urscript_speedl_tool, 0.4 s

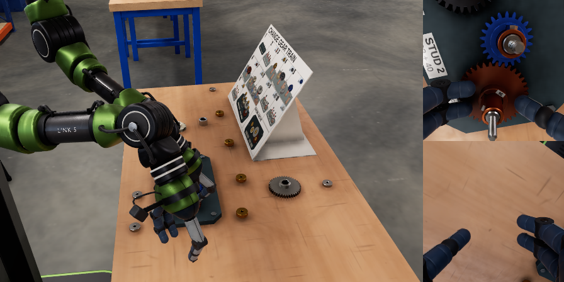R -69 568 550, 0 100 0, -67 0 74, 52, tips 0 -35 145, 12 34 147, -12 34 147. L -77 671 786, 1 100 0, 98 0 -18, 40, tips 0 30 129, 12 -26 130, -12 -28 130. Base. Camera 698, -1 53 85, 100 2 0

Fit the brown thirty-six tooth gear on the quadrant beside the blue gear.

speedl(in_tool([0.000, 0.000, 0.000, 0.00, 0.00, 0.00]), a=5) # right
rq_move(148) # right
set_thumb([0.000, 0.000, 0.000]) # right
set_index([0.000, 0.000, 0.000]) # right
set_middle([0.000, 0.000, 0.000]) # right
speedl(in_tool([0.000, 0.000, 0.000, 0.00, 0.00, 0.00]), a=5) # left
rq_move(211) # left
set_thumb([0.000, -0.026, -0.010]) # left
set_index([0.000, 0.020, -0.005]) # left
set_middle([0.000, 0.021, -0.006]) # left
set_base([0.000, 0.000, 0.000])
